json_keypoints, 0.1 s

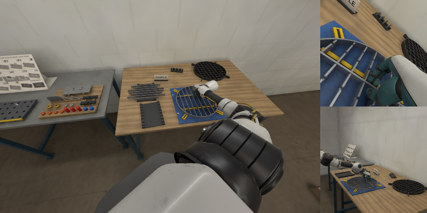R 372 -683 35, 5 -2 -100, 87 -49 5, 10, tips 15 35 124, 24 60 125, 7 60 126, -10 43 56, -22 42 50. Base. Head -38 52. Camera 49 -53 699, 48 -38 -79, -62 -79 0
{"arm": {"points": [365.6, -681.1, 154.5, 359.0, -675.6, 33.9, 385.2, -690.4, 35.5], "thumb": [14.6, 34.7, 124.2], "index": [23.9, 59.6, 125.4], "middle": [6.9, 60.0, 125.6], "ring": [-9.8, 43.2, 56.1], "little": [-21.9, 42.0, 50.4]}, "base": [0.0, 0.0, 0.000], "head": [-0.664, 0.908]}

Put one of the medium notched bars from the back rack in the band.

{"arm": {"points": [365.6, -681.0, 154.3, 358.8, -675.4, 33.7, 385.1, -690.3, 35.3], "thumb": [14.6, 34.2, 124.4], "index": [23.9, 60.5, 125.7], "middle": [6.9, 60.3, 125.9], "ring": [-10.0, 42.6, 55.9], "little": [-21.4, 41.5, 50.7]}, "base": [0.1, 0.0, 0.000]}
